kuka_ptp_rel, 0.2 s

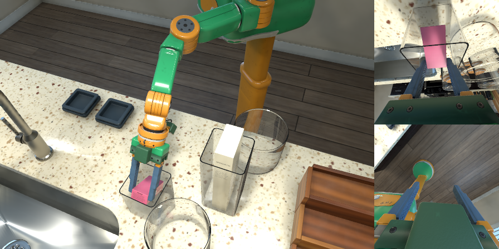R joints -5 147 36 77 -33 115 -157, 273 -233 408, 0 0 -100, 0 -100 0, 80. L joints 93 -1 107 60 92 44 159, 514 437 117, 42 37 -83, -67 74 0, 44. Torso joints 901. Camera 506 791 788, -20 -59 -79, -92 38 -5

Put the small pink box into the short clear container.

L: PTP_REL {A1 -3.43, A2 0.86, A3 1.41, A4 -2.09, A5 1.71, A6 -2.82, A7 0.13}
L: GRIP(33.9)
